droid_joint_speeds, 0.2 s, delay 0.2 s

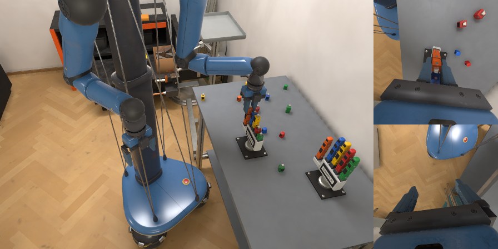R joints -5 -37 138 0 -101 5, 209 -206 989, 0 0 -100, 0 100 0, 94. L joints 22 -15 121 0 -105 -52, 318 308 968, 0 0 -100, 51 86 0, 23. Torso joints 838. Base. Camera 762 -500 1770, -50 48 -72, 68 73 1

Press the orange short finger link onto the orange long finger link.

[0.06, 0.01, -0.01, 0.01, 0.00, -0.06, 0.00, -0.10, 0.02, -0.02, -0.02, 0.00, 0.31, 1.00, 0.000, 0.000, 0.000, 0.00]
